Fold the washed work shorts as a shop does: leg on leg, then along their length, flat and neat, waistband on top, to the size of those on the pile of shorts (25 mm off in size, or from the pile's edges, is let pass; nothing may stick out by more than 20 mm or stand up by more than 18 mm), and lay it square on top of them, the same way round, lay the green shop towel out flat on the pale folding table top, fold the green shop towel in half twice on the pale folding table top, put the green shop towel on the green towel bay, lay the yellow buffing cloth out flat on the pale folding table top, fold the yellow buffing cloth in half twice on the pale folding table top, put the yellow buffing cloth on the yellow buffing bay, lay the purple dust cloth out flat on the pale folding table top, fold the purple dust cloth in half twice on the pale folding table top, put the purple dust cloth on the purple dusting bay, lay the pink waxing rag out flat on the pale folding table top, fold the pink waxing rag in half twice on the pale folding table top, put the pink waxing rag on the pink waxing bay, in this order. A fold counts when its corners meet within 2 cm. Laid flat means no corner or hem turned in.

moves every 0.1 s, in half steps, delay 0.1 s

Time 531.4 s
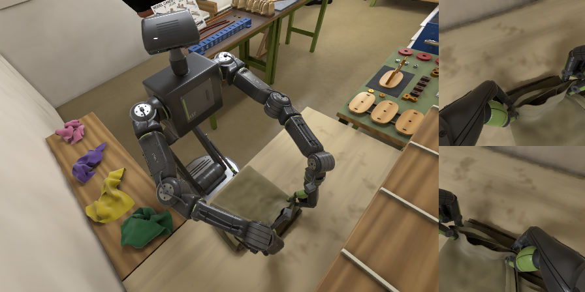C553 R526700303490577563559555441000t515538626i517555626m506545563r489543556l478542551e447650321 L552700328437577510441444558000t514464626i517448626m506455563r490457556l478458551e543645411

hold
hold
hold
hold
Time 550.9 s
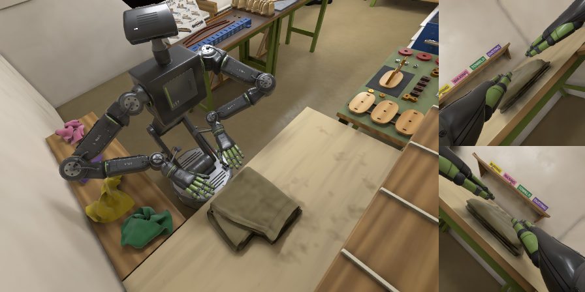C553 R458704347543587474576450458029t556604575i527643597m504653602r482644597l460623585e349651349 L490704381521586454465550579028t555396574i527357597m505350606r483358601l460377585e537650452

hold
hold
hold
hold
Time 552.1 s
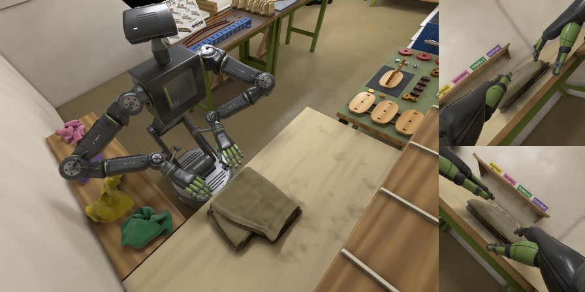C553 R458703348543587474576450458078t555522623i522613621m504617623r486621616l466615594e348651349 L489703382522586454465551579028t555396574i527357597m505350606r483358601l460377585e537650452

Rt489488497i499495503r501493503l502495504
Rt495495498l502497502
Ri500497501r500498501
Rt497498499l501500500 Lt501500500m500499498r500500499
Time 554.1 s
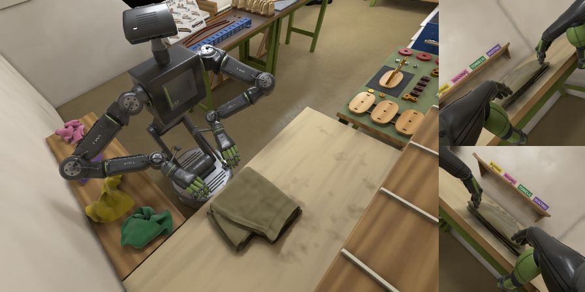C553 R458704348542587476576451457081t515500624i521595626m504598625r488599622l472599605e349651349 L489703382520587455464549579084t515503624i521407625m504402625r488402622l472401605e538650452

R525498522521502504500t500507500i500488500m500488500r500489500l500492503 L504498502503494521500t500488500i500512500m500512500r500512500l501513503
R527496526524504505500t500506500i500490500m500489500r500489500l500490502 L505498501503494524500t500489500m500512500r500512500
R528496528525504504500t500504500m500495500r500495500 L507498500504492526500t500496500m500505500r500505500
R528496528525504504500m500497500r500495500 L508500502506492526500t500497500m500505500r500504500l500503500e512492521
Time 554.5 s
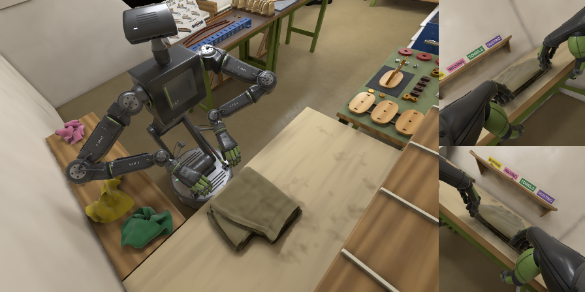C553 R463704353540591488576460448056t515511624i521581625m504582625r488585622l472587610e354655347 L490704382509590458454541578056t515489624i521420625m504416625r488417622l473415609e540650456

R526500524525504504500t500503500i500498500m500499500l500498499 L508502502506492526500t500500499i500501500m500501500
R523500523525502504500t500501500i500499500m500499500l500499500 L509502499504492526500t500495500i500504500m500502500
R525500522525504504500t500502500i500498500m500499500l500499500 L509504499504492526500t500499500i500501500
R524502521525506504500t500501500i501500500 L511506498504492526500i500499500
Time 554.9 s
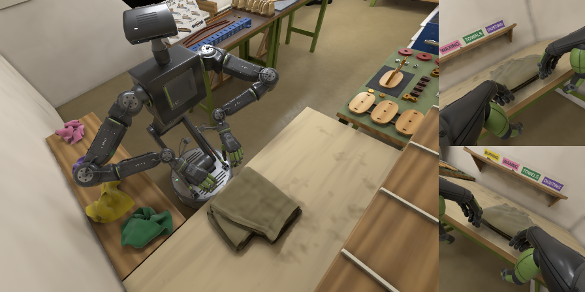C553 R469704359537593505575473440049t515514624i521579625m504580625r488580622l472582609e361658345 L491704382493592462442527577050t515486624i521422625m504420626r488420622l473418609e542650461

R525506515525506504500 L511508498504490526500t500501500
R526510508524508502500t500499500i500501500 L512510497504490523500e505500516
R525510504521508499500 L511508496502492520500
R520510502514506501500 L510506494501492513500
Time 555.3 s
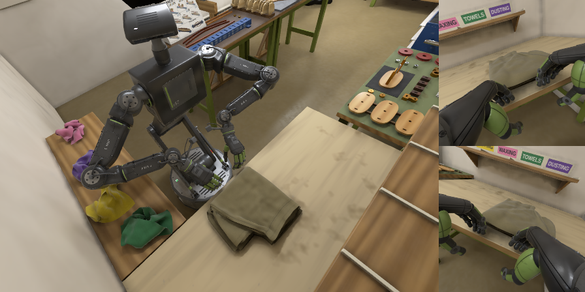C553 R475706362536591521573487432048t515515624i521579625m504579625r488580622l472582609e367661343 L492707381478591464433513573049t515485624i521422625m504421626r488421622l473418609e543650466

R511510503510504501500 L507504496501494509500
L502500499499498505500
hold
L499498503500500500500
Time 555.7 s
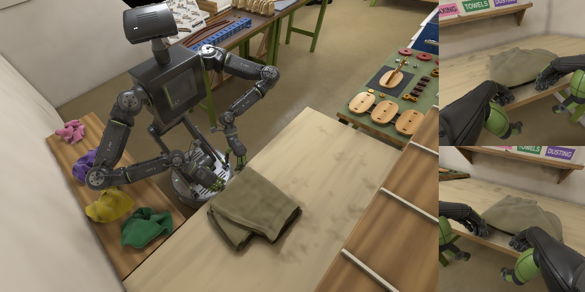C553 R478708363537589528570493429049t515514624i521579625m504579625r488580622l472582609e369662343 L494708380472589463429507570049t515485624i521422625m504421626r488421622l473418609e543651467

hold
hold
R502498499 L501498502
L504498500
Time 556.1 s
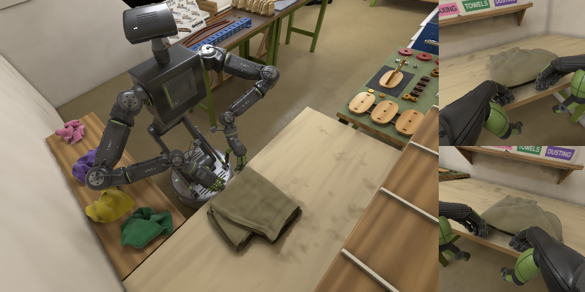C553 R477708363537589527570493429049t515514624i521579625m504579625r488580622l472582609e369662343 L494708380472589463429507570049t515485624i521422625m504421626r488421622l473418609e543651467

R503498498 L505498497
R505498497 L504498495
R505498497 L506498494
R505498497 L508498493
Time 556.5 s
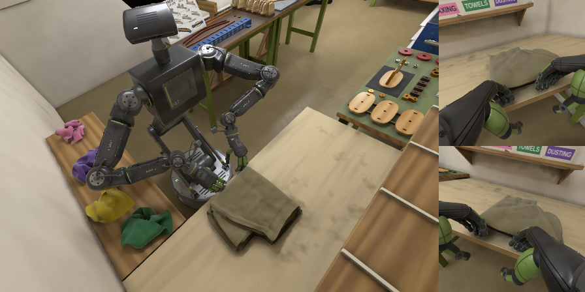C553 R478708361537589527570493429049t515514624i521579625m504579625r488580622l472582609e370662343 L495708378472589463429507570049t515485624i521422625m504421626r488421622l473418609e543651467

R507498496 L508498493
R507498496 L508498493
R505498497500498500500 L508498493
R505498497 L506496494
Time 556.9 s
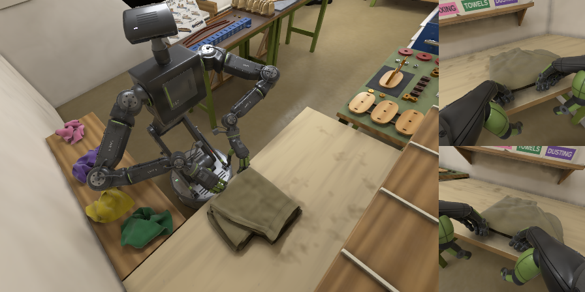C553 R480708360536589527571493429049t515514624i521579625m504579625r488580622l472582609e371663343 L497708377472589463429507570049t515485624i521422625m504421626r488421622l473418609e543651467

R504498495 L506496494
R502500496 L507496496e501490495
R502498496e504494495 L505498497
R502496496 L502498499
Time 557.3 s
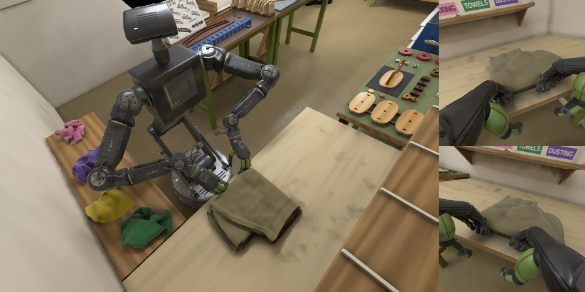C553 R481708359536589528571493430049t515514624i521579625m504578625r488580622l472582609e371662343 L498707375473589463429507570049t515485624i521422625m504421626r488421622l473418609e544650466

hold
hold
hold
R494498506m500501500 L495500508m500500499
R488498512 L489500516
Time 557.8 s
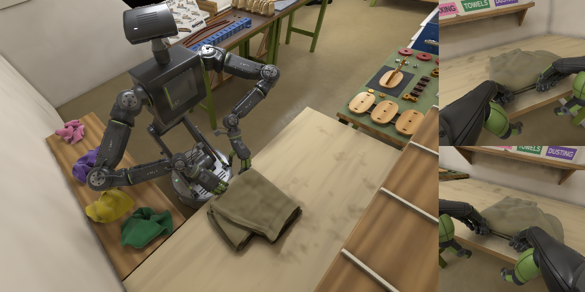C553 R481708359536589528571493430049t515514624i521579625m504578625r488580622l472582609e372661342 L498707375473589463429507570049t515485624i521422625m504421625r488421621l473418609e544649466

R486498515 L484496521
R487496517 L483492522
R487490513498502501500 L489490521502500499500m500500501
R485486506495502503500 L495490519502500496500
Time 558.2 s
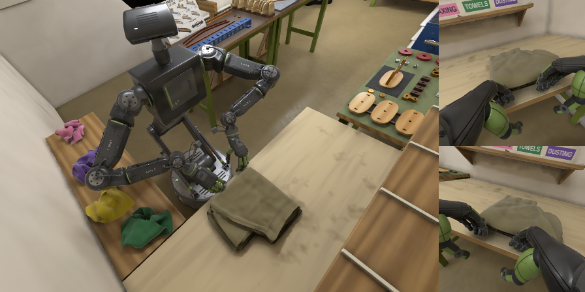C553 R478707361536589527571493430049t515514624i521579625m504579625r488580622l472582609e369661343 L495707379473589464429507570049t515485624i521422625m504421625r488421621l473418609e544650467

R483484499493500504500 L500486516503500493500
R479480492493500504500 L502482515503500493500
R476474487493500504500 L504474514501500495500
R473472481493500504500 L506470515501500495500e508472505
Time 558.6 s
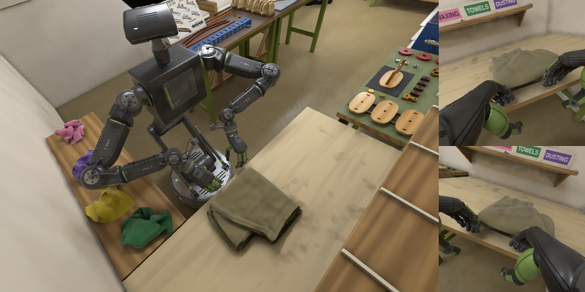C553 R474704360534591523570491430049t515514624i521579625m504579625r488580622l472582609e367659342 L495704382476591465429509570049t515485624i521422625m504421626r488421621l473418609e544648467

R471470482493500504500 L509470515502500496500
R473470481495500503500 L511472514502500496500
R479476484497500502500 L510476513502500496500
R483480487497500502500 L509478511
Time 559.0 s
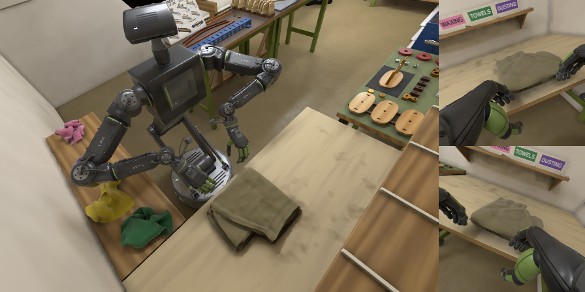C553 R468698355532593519571490430049t515514624i521579625m504579625r488580622l472582609e362653342 L497698385479592466430510570049t515485624i521422625m504421626r488421621l473418609e546643469

R491488493
hold
hold
hold
R504488502498502501500 L509488507502500499500
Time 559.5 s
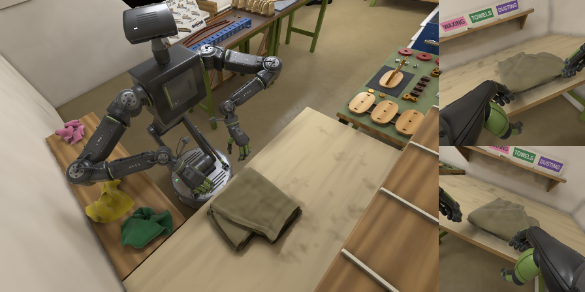C553 R466696354531593518571490430049t515514624i521579625m504579625r488580622l472582609e359650343 L498696386480592467430510570049t515485624i521422625m504421626r488421621l473418609e546641470

R511476503498502504500 L519476512503500498500
R515466502499500505500 L529464518505500497500
R520460502499500505500 L538458521506500499500
R524450502500500507500 L542454524508500498500e509452539
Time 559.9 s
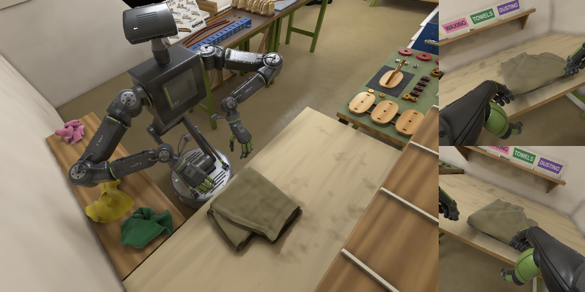C553 R468692354529594517570491430049t515514624i521579625m504579625r488580622l472582609e363650341 L502692387481593469430509571049t515485624i521422625m504421626r488421621l473418609e547637474

R530442503498500508500 L546448526508498498500
R530442503498500508500e558482480 L546444526511498498500
R527444502498500508500 L548442525511500498500
R526446501498500508500 L549444524510500497500
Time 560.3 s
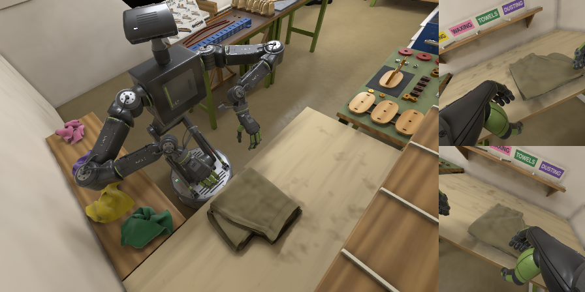C553 R474682354524596516571494429049t515514624i521579625m504579625r488580622l472582609e373648337 L512682393483595475429506570049t515485624i521422625m504421626r488421621l473418609e549627483

R525446499498500508500 L551446523508500498500
R523448500498502508500 L548450522508500498500
R521456504500502507500 L544456518508500498500
R517464506499500505500 L534464515508500498500e496476521
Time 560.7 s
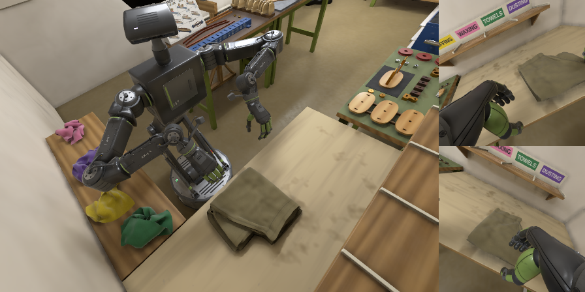C553 R480669353517597515570498429049t515514624i521579625m504579625r488580622l472582609e387643334 L524669398485597482429502571049t515485624i521422625m504421626r488421621l473418609e548619494

R512474504 L523474512
R507486503498500501500 L511484507
R500494500
hold
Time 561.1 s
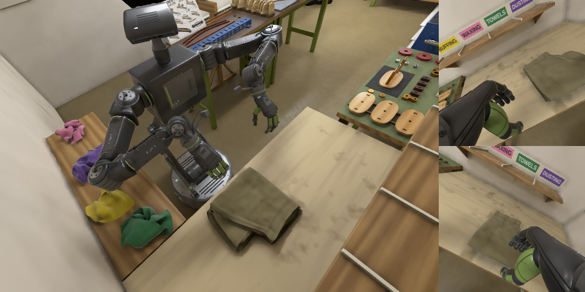C553 R482665354515598514570499429049t515514624i521579625m504579625r488580622l472582609e390641334 L529665400485598485429500571049t515485624i521422625m504421626r488421621l473418609e548617496

R498498501 L498498501
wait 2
Ri500501500m500499500
Rt500494501i499508501m500490497r500494498l501498500
Rt500486501i497516501m501472479r500477488l503483497
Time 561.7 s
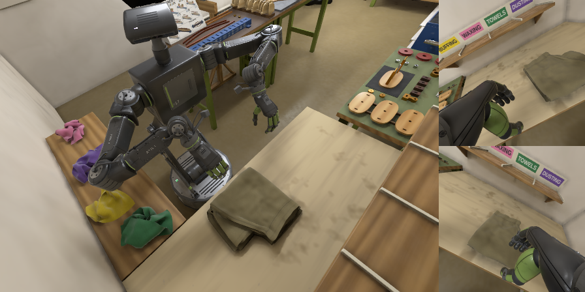C553 R482665354515598514570499429049t515514624i521579625m504579625r488580622l472582609e390641334 L529665400485598485429500571049t515485624i521422625m504421626r488421621l473418609e548617497

Rt500480500i495522499m502467460r502462464l506463483
Rt500484499m502479461r502469456l506461461
Rt500489498i497509497m501492475r502486461l503479458
Rt500493498m500499489l500495470
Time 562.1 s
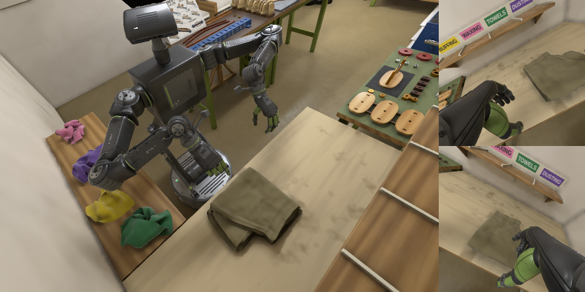C553 R482665354515598514570499429063t515495625i516602625m506545587r489542587l478544590e390641334 L529665400485598485429500571049t515485624i521422625m504421626r488421621l473418609e548617497

Ri499503499m500499494l500500490
Rm500500496r500501497l501500498
Ri500504499r500500498l501500498
Rr500500499
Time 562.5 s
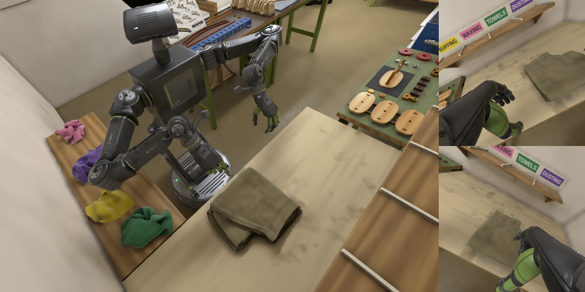C553 R482665354515598514570499429070t515488623i515604624m506543575r490540567l479538562e390641334 L529665400485598485429500571049t515485624i521422625m504421626r488421621l473418609e548617497

Lt500501500i500497500m500502499
Lt500508501i499490501m500515492r500508498l500503500
Lt500514501i497484501m501527477r501529483l503521496
Lt500521500i495479499m502530462r502537463l506540478
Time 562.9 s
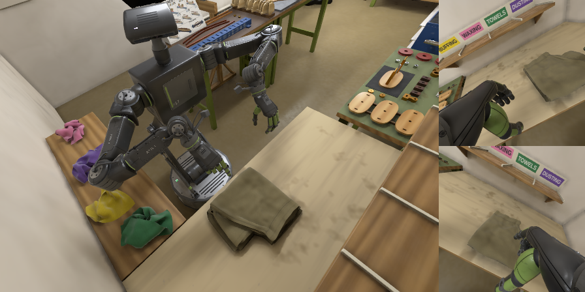C553 R482665354515598514570499429071t515488623i515606624m506543574r490540566l479539560e390641334 L529665400485598485429500571051t515488625i521417626m504426623r488423621l473419609e548617497

Li496486498m502519460r502526455l505536460
Lt500511498i497491497r501510468l503519460
Lt500506499r501502485l501503476
Lt500504499m500500497r500500496l500499489
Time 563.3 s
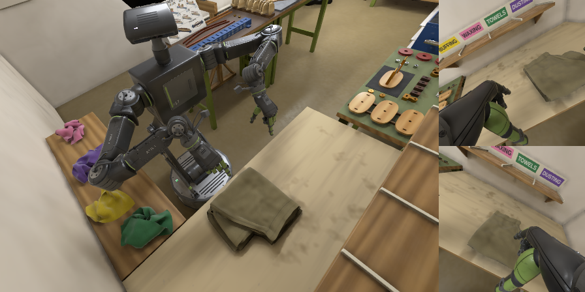C553 R482665354515598514570499429071t515488623i515606624m506543574r490540566l479539560e390641334 L529665400485598485429500571066t515508624i516399625m506456578r490460574l478462571e548617497

Lr500500498
Lr500499496l500500497
Lm500500499
Lr500500498 B500500495
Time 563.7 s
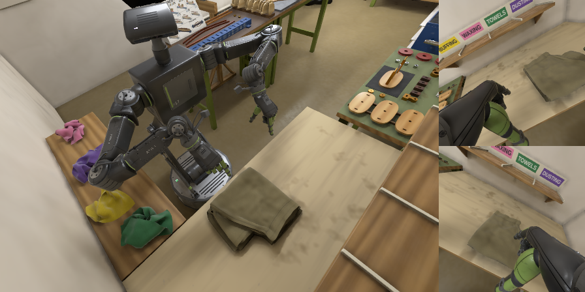C553 R482665354515598514570499429071t515488623i515606624m506543574r490540566l479539560e390641334 L529665400485598485429500571069t515512623i515399625m506456575r490460569l478461560e548617497

Lr500500499 B501501487
B503502477
B504503467
B504503458
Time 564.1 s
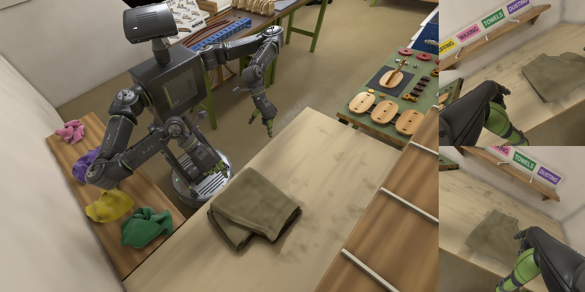C553 R479665352516598513568499426071t515488623i515606624m506543574r490540566l479539560e386641335 L527665396485598485432501573070t515512623i515399625m506456574r490460566l479461560e550617492

B505504450
B506504442
B507505436
B508505431
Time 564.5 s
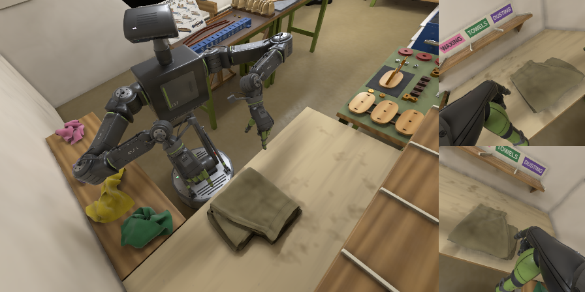C553 R465665344517598511556499417071t515488623i515606624m506543574r490540566l479539560e371641341 L520665381483598488443500582070t515512623i515399625m506456574r490460566l479461560e556617473

B508505426
B508505422
B509506419
B509506418
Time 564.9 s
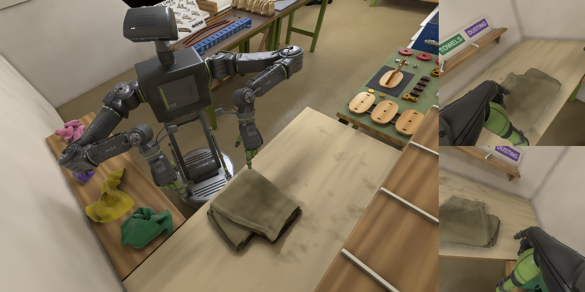C553 R440665336519598506534499406071t515488623i515606624m506543574r490540566l479539560e346641359 L502665359480598492466500594070t515512623i515399625m506456574r490460566l479461560e560617434

B509506419
B508505420
B508505422
B508505425
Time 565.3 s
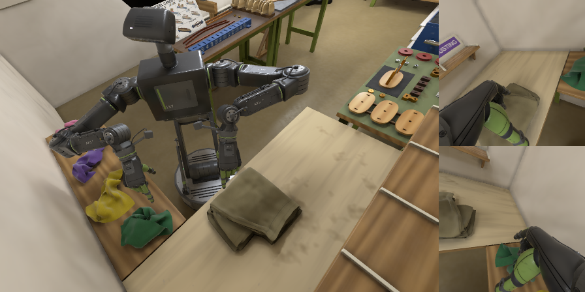C553 R418665335520598502513499401071t515488623i515606624m506543574r490540566l479539560e332641374 L483665343479598497486500599070t515512623i515399625m506456574r490460566l479461560e556617409

B508505431
B507505437
B506505442
B505504450
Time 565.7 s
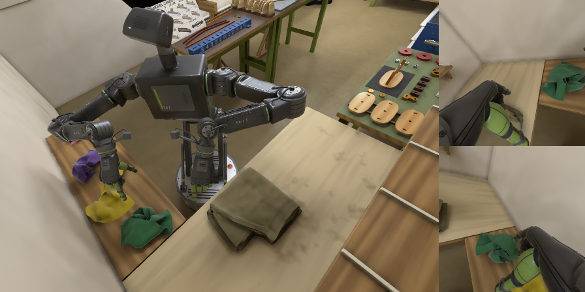C553 R395665338520598498492499400071t515488623i515606624m506543574r490540566l479539560e321641395 L461665332479598501508500600070t515512623i515399625m506456574r490460566l479461560e547617381

B504503459
B503502467
B503501477
B502501486
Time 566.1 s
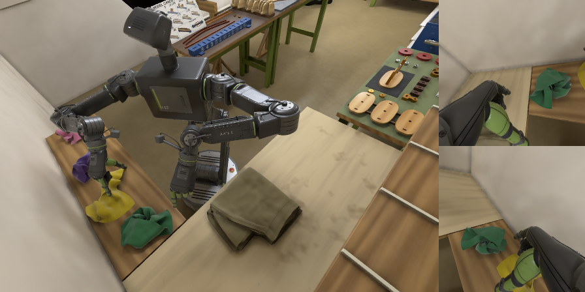C553 R383665342520598495479499402071t515488623i515606624m506543574r490540566l479539560e316641408 L447665328479598504521500598070t515512623i515399625m506456574r490460566l479461560e538617365

hold
hold
hold
hold
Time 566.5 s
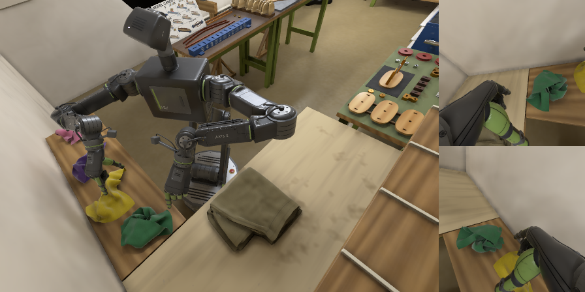C553 R380665343520598494476499403071t515488623i515606624m506543574r490540566l479539560e315641411 L444665328479598504523500597070t515512623i515399625m506456574r490460566l479461560e536617362

hold
hold
hold
hold
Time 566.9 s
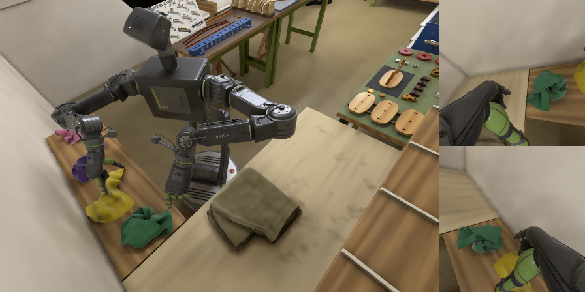C553 R380665343520598494476499403071t515488623i515606624m506543574r490540566l479539560e315641411 L444665328479598504523500597070t515512623i515399625m506456574r490460566l479461560e536617362

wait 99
R500500500500498500500t500510502i500490502 L499498503500506500500t500495501i500505500
R499500498498496501500t500517502i500483502 L498498501499514498500t500489501i500511500
R497502495499494503500t500516501i500485501 L499500498497522499500t500485501
R498502492499492503500t500511500i500489500 L497500499497528499500t500487500i500505498
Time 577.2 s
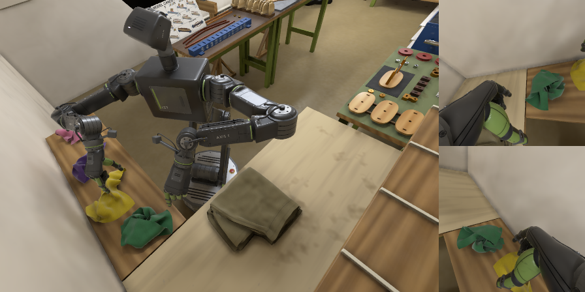C553 R380665342519598494478499402052t515500625i515592626m506543574r490540566l479539560e315641411 L444665328480598505530501595057t515504624i515408627m506456574r490460566l479461560e536618362

R501504490499490503500t500511500i500489500 L497502499497532499500t500488500i500508499
R500504488498490504500t500513500i500489500 L496504500496536498500t500487500i500512500
R500506488497490502500t500512500i500489500 L495506499498536497500t500488500i500513500
R500506488497490502500t500509500i500488500 L495506499499536498500t500489500i500512500
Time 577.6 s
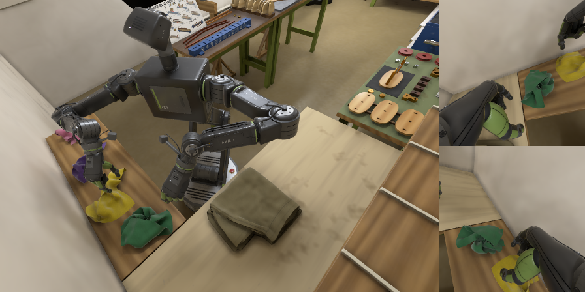C553 R380667340517598495486497401030t515515625i515578626m506543574r490540566l479539560e315642411 L443666327484598508553502585035t515488624i515420625m506456574r490460566l479461560e539620363

R498508489498490504500t500509500i500487500 L495508499497538499500t500491500i500512500
R500508488498490504500t500509500i500492500 L495508499496538498500t500492500i500505500e495504496
R502508487499490503500t500509500i500494500 L495508499496538498500t500496500i500505500
R502508487499490503500t500504499i500494499r500500499l500500499 L493508500497536499500t500497500
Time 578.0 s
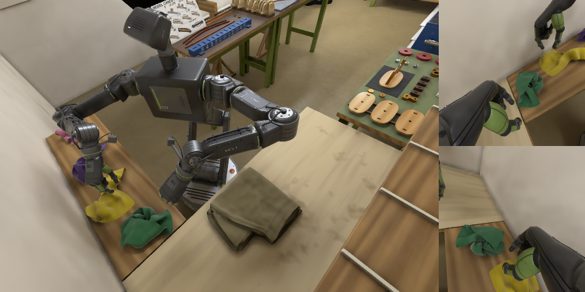C553 R379669337515599495493496400013t515526625i515566626m506543574r490540566l479539560e315643410 L442668327488599510574502567018t515477624i515431625m506457574r490460566l479461560e538621363

R501508490498488504500t500503500i500497500r500501500 L493510500497536499500t500499500i500502500
R501508490498488504500t500503499i500495499 L492510498496536498500t501494499i501506499m500500499r500500498l500499499
R501510490497490502500t500501500i500501500 L490512499496538498500t500498500i500502500m499500500r500500499l500499500
R501510490497490502500 L491512501498538497500t500494499i500506499m500500499r500500499l500500499
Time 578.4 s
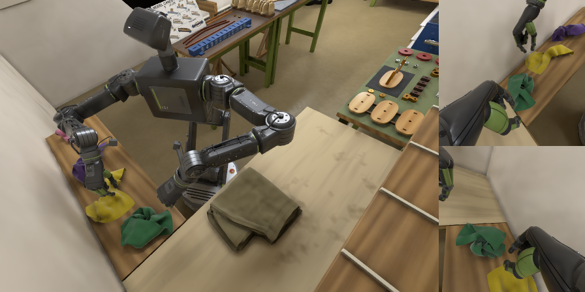C553 R380671334513599495502495400005t515531624i516560625m506543574r490541566l479539559e316644410 L440671326492599511590502545012t515473624i516436625m506457573r490460565l478461559e536624361

R501510490499490503500 L491512501498536497500t499501500i499497500m500500501r500500501l500500501
R503510489499490503500 L490512499496536498500t500501500e476510484
R504512488498490504500 L490514499497538499500
R504512488498490504500 L491514501497538499500
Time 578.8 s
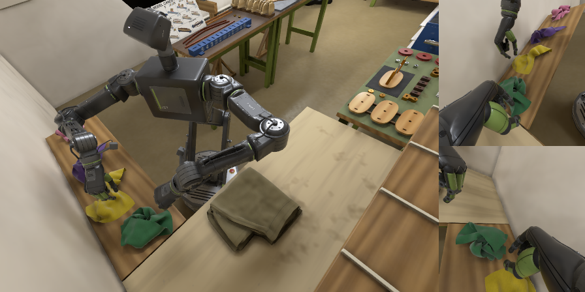C553 R380674331512599495510494401007t515531624i516562625m506543574r490541566l479539559e316645409 L438674325497599511598501518012t515472624i515434625m506457574r490460566l478461560e531627357

R504512488497490502500 L491514501497536499500
R503512486497490502500 L491512501496536500500
R506514487497490502500 L491514501497536502500
R506514487497492502500 L489516502497538502500
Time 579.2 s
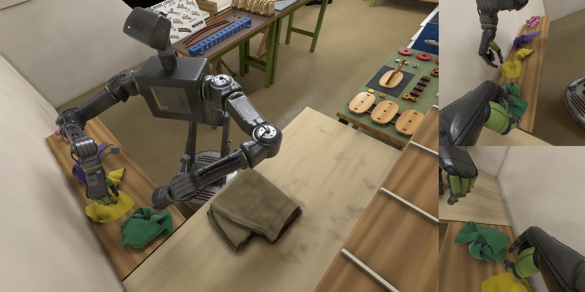C553 R381677328510599494517492402007t515531624i516562625m506543574r490541566l479539559e318646408 L436677325500600509600501490013t515473624i515433625m506457574r490460566l478461560e525630354

R508514486497492502500 L486518504497538502500e462512483
R508514486497490502500 L484520505497536502500
R507516489497490502500 L483522503497536502500
R507516489495492503500 L481524504497536502500
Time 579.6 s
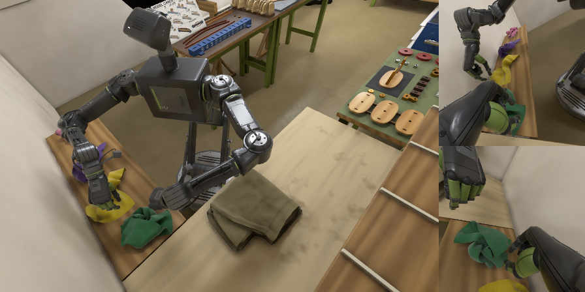C553 R382681324509599492525490404007t515531624i516562625m506543574r490541566l479539559e319648406 L433682325501600507593502463013t515473624i515433625m506457574r490460566l478461560e518634351

R509518488495492503500 L481526507497536502500
R511520487497490502500 L480528505496538500500
R508520486497490502500 L480528505496538500500
R507520484497490502500 L477528504497536502500e444510489
